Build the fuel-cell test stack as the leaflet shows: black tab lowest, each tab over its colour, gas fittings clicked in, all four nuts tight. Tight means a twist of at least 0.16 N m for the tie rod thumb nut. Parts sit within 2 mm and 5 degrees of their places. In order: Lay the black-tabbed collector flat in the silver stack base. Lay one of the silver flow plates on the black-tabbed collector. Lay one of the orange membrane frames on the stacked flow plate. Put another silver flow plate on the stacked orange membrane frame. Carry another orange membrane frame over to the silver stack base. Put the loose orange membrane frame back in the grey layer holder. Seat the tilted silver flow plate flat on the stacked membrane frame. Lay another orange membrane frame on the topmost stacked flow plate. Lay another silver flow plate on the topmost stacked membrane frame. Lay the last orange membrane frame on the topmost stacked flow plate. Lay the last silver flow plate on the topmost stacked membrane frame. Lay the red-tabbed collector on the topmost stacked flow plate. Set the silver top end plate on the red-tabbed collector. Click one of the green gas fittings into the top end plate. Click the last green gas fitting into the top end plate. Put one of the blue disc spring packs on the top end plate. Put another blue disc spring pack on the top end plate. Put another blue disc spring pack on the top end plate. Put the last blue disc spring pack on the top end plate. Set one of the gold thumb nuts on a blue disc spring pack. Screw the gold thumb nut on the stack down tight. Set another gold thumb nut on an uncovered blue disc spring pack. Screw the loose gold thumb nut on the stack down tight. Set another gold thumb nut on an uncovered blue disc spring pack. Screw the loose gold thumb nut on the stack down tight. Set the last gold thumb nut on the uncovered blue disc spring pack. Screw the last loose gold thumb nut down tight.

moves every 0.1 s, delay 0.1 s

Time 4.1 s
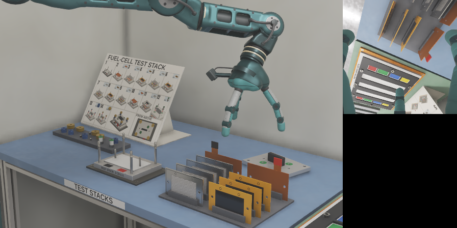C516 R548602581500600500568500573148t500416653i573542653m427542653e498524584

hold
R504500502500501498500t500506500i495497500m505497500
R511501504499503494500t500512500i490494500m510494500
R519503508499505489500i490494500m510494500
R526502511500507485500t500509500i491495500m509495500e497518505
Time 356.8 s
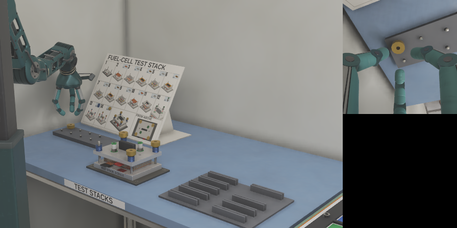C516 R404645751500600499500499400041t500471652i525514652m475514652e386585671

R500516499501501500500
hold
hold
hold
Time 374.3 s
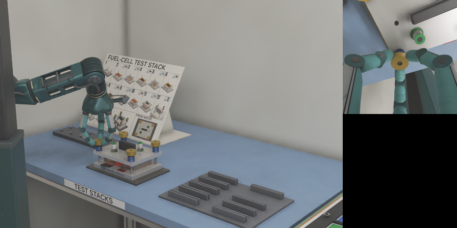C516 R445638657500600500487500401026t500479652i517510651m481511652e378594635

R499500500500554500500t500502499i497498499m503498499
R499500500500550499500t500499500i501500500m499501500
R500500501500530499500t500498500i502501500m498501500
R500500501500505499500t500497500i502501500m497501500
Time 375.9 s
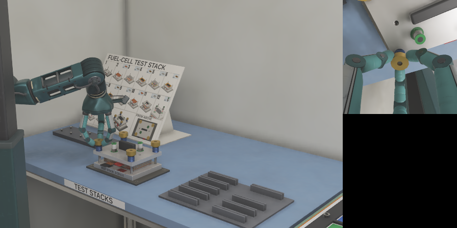C516 R444639657499600500477500403024t500480652i517510651m482511652e375594634

R499500500500554499500t500503499i497498499m503498499
R500500500500550499500t500500499i500500499m499500500
R500499501500531499500t500499500i501501500m499501500
Rt500498499i501501499m498501499
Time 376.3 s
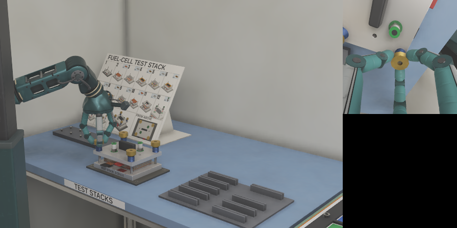C516 R444639657500600500420500440026t500480652i518511652m481511652e367594633

Rt500497500i502501500
Rm498501500
hold
R500500499500499500500t500498500i501501500
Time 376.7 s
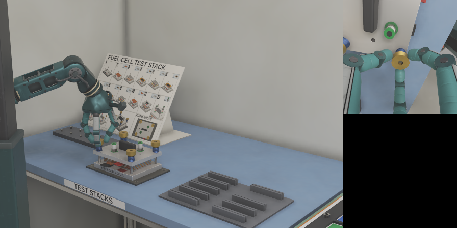C516 R445638657500600500415500448031t500477652i521512652m479512652e366594632

R500501499500494500500i502501500m498501500
R500501500500476501500t500498500
R500500500499457501500t500498501i502501501
R500500500500448500500
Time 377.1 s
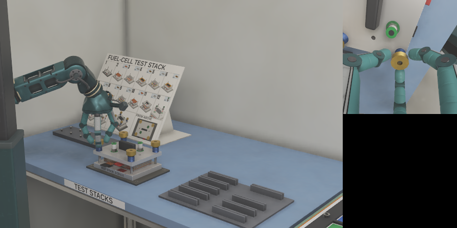C516 R444639657500600500424500435034t500475652i522513652m478513652e368594633

R501500500501446500500t500501501i499499501m501499501
R501500500500446500500t500504500i496498500m503498500
R500499500500450500500t500505500i495497500
R500499500501470501500t500501500i498499500m501499500
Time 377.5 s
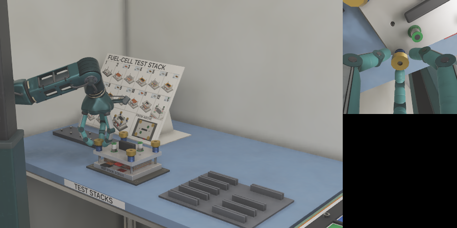C516 R444639657501600500495500400034t500475653i522513653m478513652e379594635

R500500500500495501500t500506498i492495497m508496497
R500501499499523501500t500502500i499499500m501499500
R499500499500544500500t500504498i494497497m505497498
R499500500500552500500t500508497i489494495m511494495
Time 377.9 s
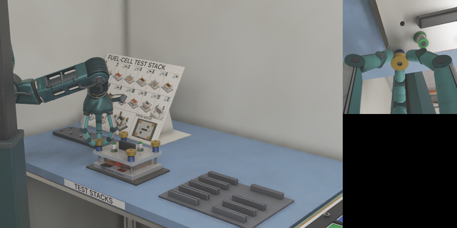C516 R445639657500600500506500400025t500479652i517510652m481511652e381594635

R499500500500554500500
R499500500500555500500t500502500i497498499m503498499
R499499501500550499500t500498501i501501501m498501501
R499499501500530498500t500497500i502501500m498501500
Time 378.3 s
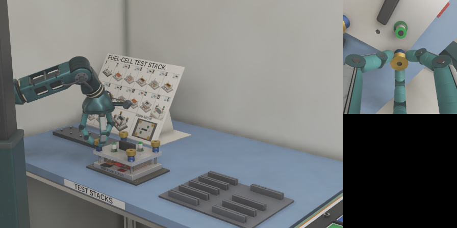C516 R445639656499600500432499427024t500480652i517510652m482511652e369594634

R499500501500506499500t500497500i502501500m497502500
R499501501500478500500t500497500i502501500m497502500
R500500500500456500500t500497500i503502500
R501500500500448500500
